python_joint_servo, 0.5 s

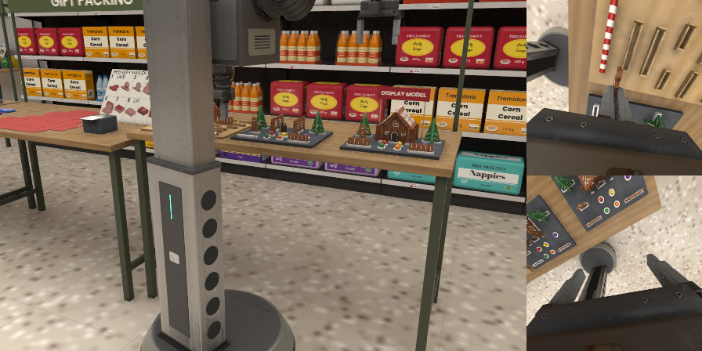R joints -30 141 34 125 -57 29 162, 422 -341 1246, 0 0 -100, 0 -100 0, 110. L joints 76 47 -109 126 -71 -25 92, 356 294 928, 0 0 -100, 97 26 0, 5. Torso joints 881. Base. Camera -988 -1056 1285, 73 62 -31, 65 -76 0
right.servo_j([-0.517, 2.453, 0.586, 2.190, -0.996, 0.505, 2.829])
right.gripper.move(0.110)
left.servo_j([1.327, 0.813, -1.907, 2.198, -1.240, -0.435, 1.606])
left.gripper.move(0.005)
torso.move(0.881)
base.move(0.000, 0.000, 0.000)

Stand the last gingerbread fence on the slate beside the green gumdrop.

right.servo_j([-0.519, 2.453, 0.586, 2.191, -0.995, 0.504, 2.830])
left.servo_j([1.360, 0.445, -1.995, 2.125, -1.220, -0.427, 1.908])
left.gripper.move(0.000)
